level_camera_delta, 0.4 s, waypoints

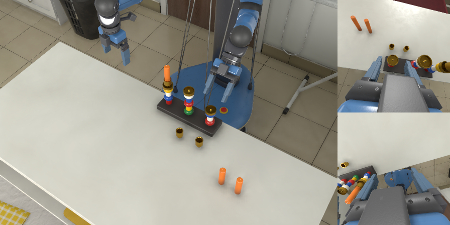R -234 984 1066, 0 100 0, -74 0 67, 94. L 125 1054 918, -40 71 -58, -82 0 57, 64. Camera 1217, -3 78 62, 100 4 0

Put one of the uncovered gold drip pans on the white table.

R501527500 L500527499500500500500
